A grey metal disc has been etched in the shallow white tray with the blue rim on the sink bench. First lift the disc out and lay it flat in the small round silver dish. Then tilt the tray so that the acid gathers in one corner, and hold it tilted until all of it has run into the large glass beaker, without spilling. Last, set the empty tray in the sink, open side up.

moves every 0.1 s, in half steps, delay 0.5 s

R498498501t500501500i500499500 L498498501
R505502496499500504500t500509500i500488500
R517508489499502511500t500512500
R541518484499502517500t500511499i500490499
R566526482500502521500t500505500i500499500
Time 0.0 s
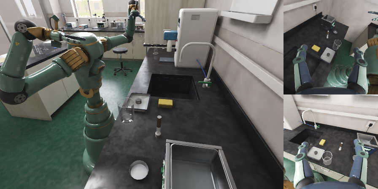C533 R444527386596525515517492402083t500451596i500549597e377570362 L495518487517542411404488476083t500550596i500451597e473556551

R581534486500502521500t500509501i500484500
R588540495499502519500t500499500i500497500
R588546503499502517500t500499499 L496500501
R586548510500502513500t500499500i500498500
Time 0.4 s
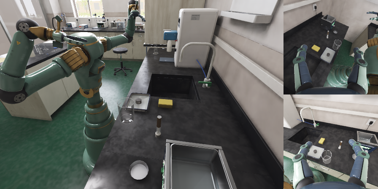C533 R448529384594531514517492402067t500461597i500538597e377569361 L496518487517542411404488476083t500550596i500451597e473556551

R583552519499502511500t500501500i500503500
R579556527498502509500
R574560532500502508500
R567562536500500508500
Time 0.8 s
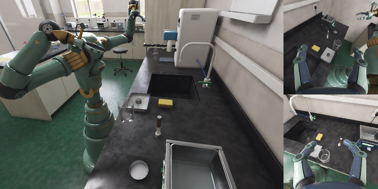C533 R466537382588545513517495402053t500466597i500530597e384560356 L496518487517542411404488476083t500550596i500451597e473556551

R560566540500500506500
R554570547500502506500
R546574551500502506500e582510503
R539576553498500507500e577512506
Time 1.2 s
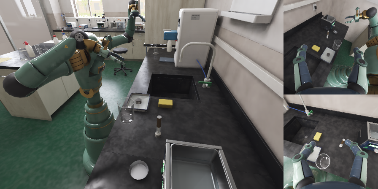C533 R485549386584552511516495401056t500466597i500533597e398555351 L496518487517542411404488476083t500550596i500451597e473556551

R529576556498500509500
R520578559500502508500
R512578561500502508500
R504578561498500509500
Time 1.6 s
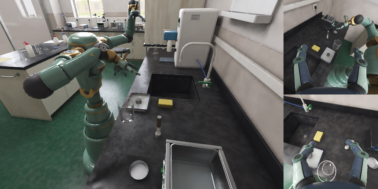C533 R498565395581557511516497401057t500466597i500534597e415555350 L495518487517542411404488476083t500550596i500451597e473556551

R493580561499502511500
R483580561500502513500e558538533
R472578560500500513500e546552534
R465576556500502515500e533576540
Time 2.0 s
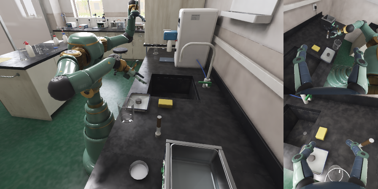C533 R504582408578562510515497401057t500466597i500534597e432559352 L496518487517542411404488476083t500550596i500451597e473556551

R457572552499502517500e519588542
R451566546499502519500e502590543
R461556537499502519500e495576539
R480542525500502515500e493556531
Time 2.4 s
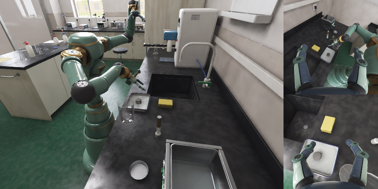C533 R503600422572569509515498401057t500466597i500534597e446568359 L496518487517542411404488476083t500550596i500451597e473556551

R494526514e496532520
R497510505501500502500e498512509
hold
R498498499
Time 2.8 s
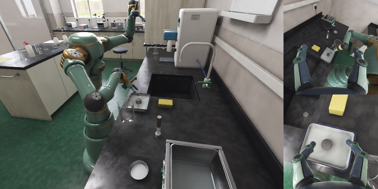C533 R493616433562578508513500401057t500466597i500534597e450586368 L496518487517542411404488476083t500550596i500451597e473556551

hold
hold
hold
R497498497
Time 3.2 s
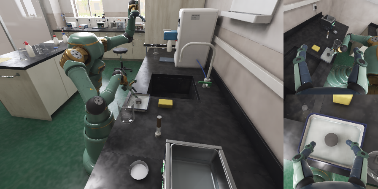C533 R492621435559581508513500401057t500466597i500534597e449594372 L496518487517542411404488476083t500550596i500451597e473556551

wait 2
R498500501
R502512499e493512506
R506528500e484524509
R508540500e484524509
R508544500
R508540500
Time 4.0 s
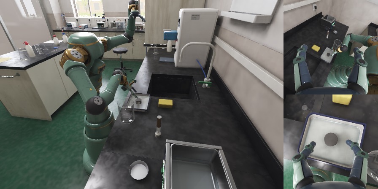C533 R492620435559581508513500401057t500466597i500534597e448594372 L496518487517542411404488476083t500550596i500451597e473556551

R506528500
R502514499
hold
R498500499
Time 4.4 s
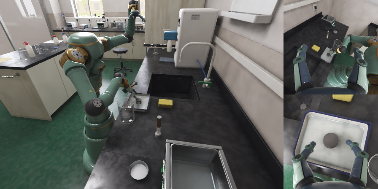C533 R493626435559581508513500401057t500466597i500534597e446598373 L495518487517542411404488476083t500550596i500451597e473556551

hold
Rt500505500i500496500 Lt500496500i500506500
Lt500488500i500512500
Lt500488500i500512500
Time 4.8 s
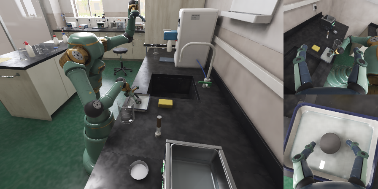C533 R495633435559581508513500401057t500466597i500534597e444600374 L496518487517542411404488476083t500550596i500451597e473556551

Ri500496500 Lt500490500i500511500
Ri500496500 Lt500493500i500511500
Rt500501500i500496500 Lt500495500i500511500
Rt500497500i500495500 Lt500495500i500511500
Ri500495500 Lt500495500i500511500
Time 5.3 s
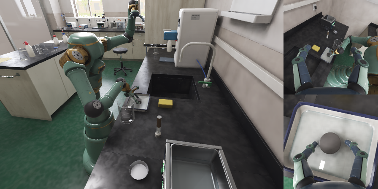C533 R495633435559581508513500401050t500470597i500531597e444600374 L496518487517542411404488476071t500541597i500459597e473556551

Ri500495500 Lt500493500i500511500
Ri500495500 Lt500492500i500506500
Ri500494500 Lt500492500i500505500
Rt500504500i500495499 Lt500496499i500506498
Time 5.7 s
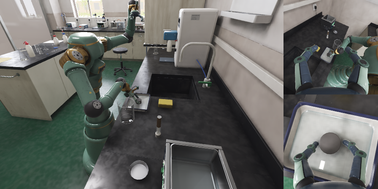C533 R495633435559581508513500401045t500471597i500527597e444600374 L496518487517542411404488476049t500532597i500472597e473556551

Rt500516498i500479493 Lt500486496i500522491
Rt500528492i500466480 Lt500495500i500501500
Rt500534486i500461469 Li500497501
Lt500502502i500490504
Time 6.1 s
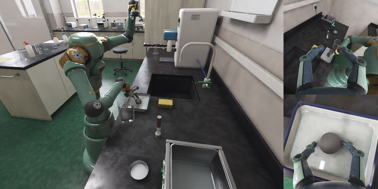C533 R495633435559581508513500401044t500468597i500522597e444600374 L496518487517542411404488476030t500524597i500483597e473556551

R498494499t500535483i500460467
R499476498 Li500497501
R499454496t500534484 L498500499
R500428494500502500500 L496512495501496502500
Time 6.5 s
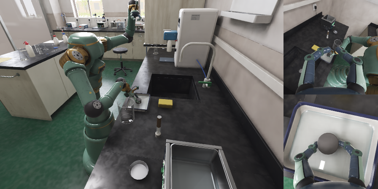C533 R495633435559581508513500401033t500473596i500517596e444600374 L496519487517542411404488476010t500514595i500493594e473556551

R503406489500504500500e531462493 L497528490504492505500
R506398479500506500500e534452488 L499548484507488508500
R511402466500508500500e524452482 L500566479508482512500
R513416444500514500500e504454472 L499576477508480514500
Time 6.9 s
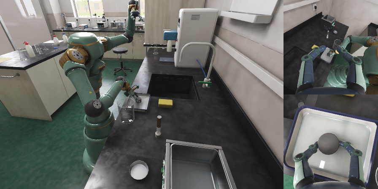C533 R495630435559581508513500401032t500474596i500517596e445600374 L496519487517542411404488476019t500516597i500486597e473556551

R511432424499518498500e481454458 L499580475508478514500
R506452408499522498500e460458451 L499582475509478516500
R501470398499524498500e443464450 L501582475511478516500
R494484395499526498500e431466452 L505582475511478516500
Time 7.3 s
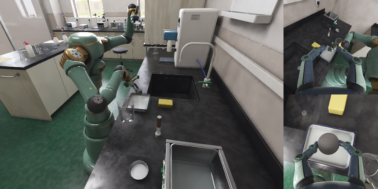C533 R497610431559581505509500400032t500474596i500517596e450592372 L496527485521546414406484468019t500516597i500485597e470558553

R489490395499526498500e426464455 L509582474511478516500
R487496395499526498500e424462462 L513582475509478516500
R487502395499526498500e427462472 L516580476509478516500
R489508395499528498500e433460478 L518580476510478514500
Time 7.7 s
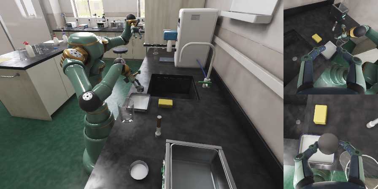C533 R499597414559580497495500400032t500474596i500517596e447583364 L497545480529554421415476452019t500516597i500485597e464561557

R492514396499528498500 L515580473510478514500
R496518397500526500500 L511580474508478514500
R499520398500526500500 L505582475508480514500
R499522400498526499500 L499582475508480514500
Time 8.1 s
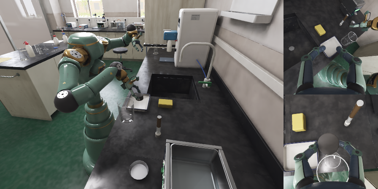C533 R497596391559580485475500403032t500474596i500517596e431575354 L500563474534564431428471437019t500516597i500485597e465565557

R499526400498526499500 L495582476508480514500
R499530400499524498500 L489582478510478514500
R499534404499524498500 L484582480510478514500
R500542408499524498500 L484582482509478516500
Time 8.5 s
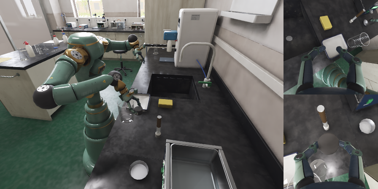C533 R496600367555579473456500410032t500474596i500517596e417567350 L503582469537572441443468425019t500516597i500485597e470572551

R500552415499522498500 L486582481509478516500
R499562425499520498500 L490576482508480514500
R500564437498516499500 L495568483508482512500
R499554456498512501500 L498552488507486508500
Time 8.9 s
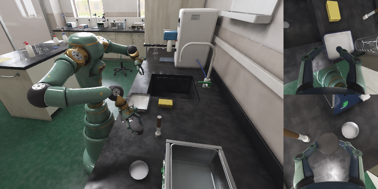C533 R497607345549579462440500420032t500474596i500517596e414565350 L502600463537580453459469414019t500516597i500485597e474582544

R498538473500508500500 L500534494504490507500
R497518490 L498516499
hold
hold
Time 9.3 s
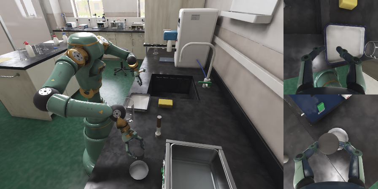C533 R497619326543578455428500431032t500474596i500517596e416569351 L500618459534587464476471407019t500516597i500485597e474592537

R499496502
hold
hold
R499494504
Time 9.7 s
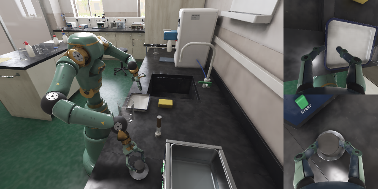C533 R497627321541578453424500435032t500474596i500517596e420575352 L500624457532589468483472405019t500516597i500485597e474596532

R500494506
L499498504
hold
hold
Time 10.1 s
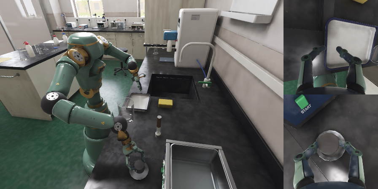C533 R497627321541578453424500434032t500474596i500517596e420575352 L500624457532589468483472405019t500516597i500485597e474596532

hold
R494510500 L497516503
R491524498 L497534503
R494524500 L499538502
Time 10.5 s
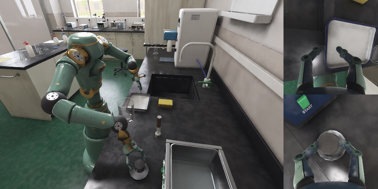C533 R497627321541578453424500434032t500474596i500517596e420575352 L500624458532589468483472405019t500516597i500485597e474596533

R496518501 L499534502
R496508501 L499528502
L499520502
L499512502
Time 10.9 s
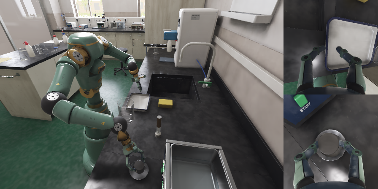C533 R497629321541578453424500434032t500474596i500517596e420575352 L499627458532589468483472405019t500516597i500485597e473596533

R499496502
hold
hold
hold
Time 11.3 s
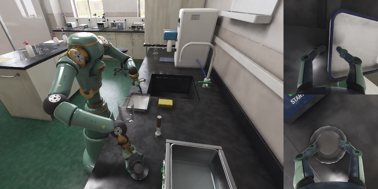C533 R496633320541578453424500434032t500474596i500517596e420577353 L500634458532589468483472405019t500516597i500485597e471599533

hold
hold
hold
hold
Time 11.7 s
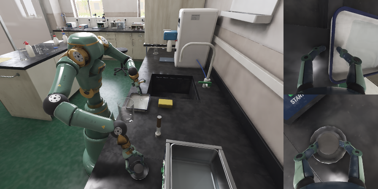C533 R496633320541578453424500434032t500474596i500517596e420577353 L500635458532589468483472405019t500516597i500485597e470599533

hold
hold
R499498502t500525491i500467480 Lt500494500i500506500
Rt500508499i500488497
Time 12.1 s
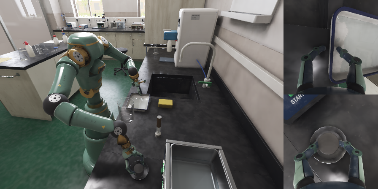C533 R496633320541578453424500434032t500474596i500517596e420577353 L500635458532589468483472405019t500516597i500485597e471599533

Rt500499500i500501500 Lt500494500i500506500
Rt500497500i500503500 Lt500494500i500506500
Rt500495500i500506500 Lt500494500i500506500
Rt500494500i500511500 Lt500494499i500506499
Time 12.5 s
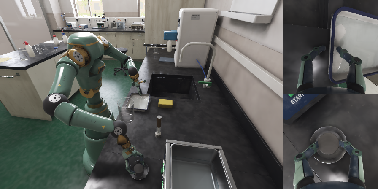C533 R496633320541578453424500434032t500474596i500517596e420577353 L500635458532589468483472405019t500516597i500486597e471599533

Rt500497500i500509500 Lt500495497i500507496
Rt500502500 Lt500483489i500523483
Ri500507500 Lt500474479i500533467
Rt500502500i500507500 Lt500472475i500534462
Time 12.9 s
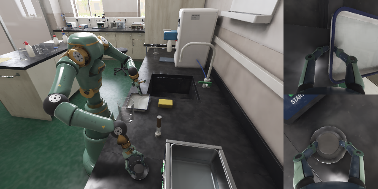C533 R496633320541578453424500434038t500471596i500520597e420577353 L500635458532589468483472405004t500507597i500493597e471599533

R496494501i500507500
R499482502 L498494501496500499500
R499462504 L498488501490500501500t500473476
R497438509499496498500i500500501 L499484502486500502500
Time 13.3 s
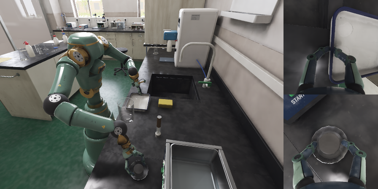C533 R497633320541578453425500434045t500469596i500525596e420577353 L500635458532589468483472405000t500505596i500496596e471599533

R490420516499490498500i500497500 L499480504486500502500
R478412525497482497500 L497472503490500503500
R469410536497476497500 L497464503494500502500
R464412540497472497500 L499468502
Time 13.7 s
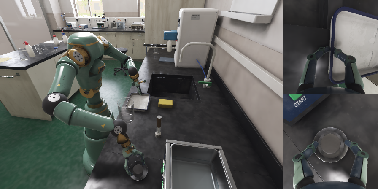C533 R497630321541578453424500434050t500471596i500532597e420577353 L500635458532589467483471406000t500505596i500496596e470599533

R463414542497470497500 L499478502
R463414542499470496500e445428512 L499486502
R463414542498472494500e445436519 L499494502
R464418540496472495500e449440524
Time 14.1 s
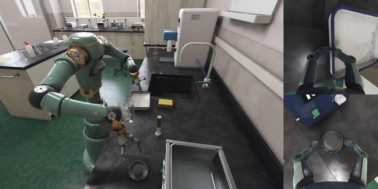C533 R494613324547576456431500427048t500471596i500530597e414567350 L499630458531586460484463408000t500505596i500496596e470598536

R467426535497474497500e453452524 L499498502498500499500
R475442528499480496500
R483460520499486498500
R490480509
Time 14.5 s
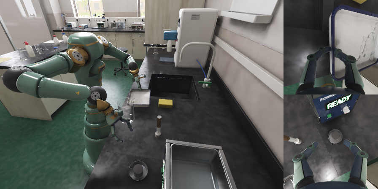C533 R486594333558574466449501414048t500471596i500529597e401549351 L500626458531586460484463408000t500505596i500496596e471596536

L498498501
R499498502
hold
hold
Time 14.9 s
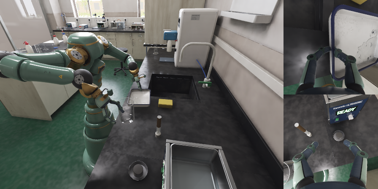C533 R480580340565572475464500407048t500471596i500529597e391538356 L500626458531586459483463409000t500505596i500496596e471596536

L500488500499502502500
L504474499499506502500
L507458496499510504500
L508446493498516507500
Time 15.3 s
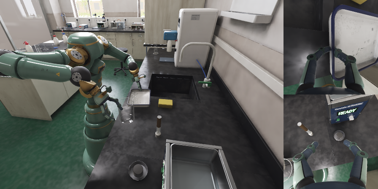C533 R480579341565572476466500406048t500471596i500529597e389537357 L500626458531586459483463409000t500505596i500496596e471596536

L513436488497522505500
L516430483499528504500t500472475i500534464
L517432480499530504500
L517440478499530502500
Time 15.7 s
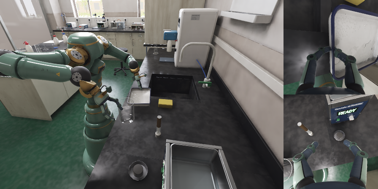C533 R480579341565572476466500406048t500471596i500529597e389537357 L500623457529586459481463409000t500505596i500496596e472595536

L518446478498532501500
L518452476498532501500
L516460476498530501500
L514466477498530501500
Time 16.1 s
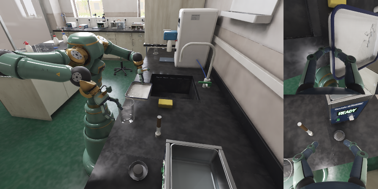C533 R480579341565572476466500406048t500471596i500529597e389537357 L504609454518588455467462414000t500505596i500496596e479589533

L515474475498532501500
L515482473498532501500
L512492471498532501500
L510500472500530500500
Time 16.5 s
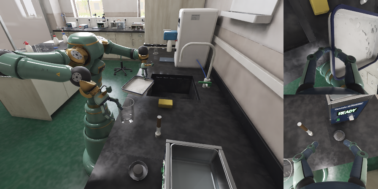C533 R480579341565572476466500406048t500471596i500529597e389537357 L508598448506588452448462424000t500505596i500496596e485583526

L510504470500530500500
L510506470498532501500
L510506470501530502500
L508504471501528502500
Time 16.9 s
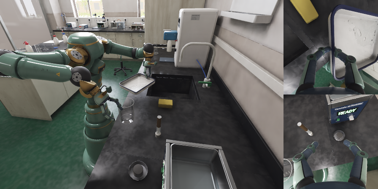C533 R480579341565572476466500406048t500471596i500529597e389537357 L511594441493588452429462441000t500505596i500496596e491579516

L505502474500524500500
L503500480500520500500
L502500487501516502500
L501500489501512502500
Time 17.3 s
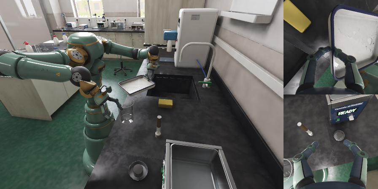C533 R480579341565572476466500406048t500471596i500529597e389537357 L513595435483588455419462456000t500505596i500496596e492577509

hold
L498498501498502501500
hold
hold
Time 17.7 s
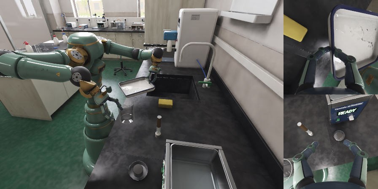C533 R480579341565572476466500406048t500471596i500529597e389537357 L515596429475588460412462470000t500505596i500496596e493575499

hold
hold
L498494501502500499500
L496492501504502499500t500472474i500534465
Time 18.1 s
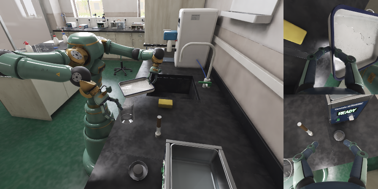C533 R480579341565572476466500406048t500471596i500529597e389537357 L515597428474588461411462474000t500505596i500496596e494574496

L497492503504502499500
L497492503503502497500
L496490501505502496500
L498490499505502496500
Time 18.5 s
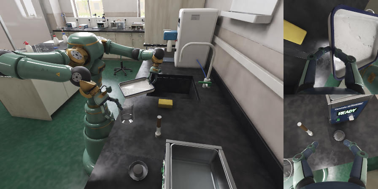C533 R480579341565572476466500406048t500471596i500529597e389537357 L515597428474588461411462474000t500505596i500496596e494574496

L499490498505504496500
L499490498508504498500
L499490496508504498500
L499488496507504496500
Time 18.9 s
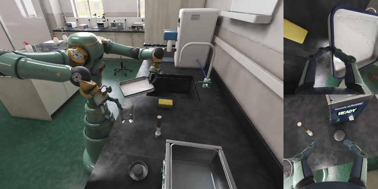C533 R480579341565572476466500406048t500471596i500529597e389537357 L515596428475590465410465474000t500505596i500496596e494573495

L499490496507504496500
L498490494507504496500
L498490494507504496500
L498488494507504496500
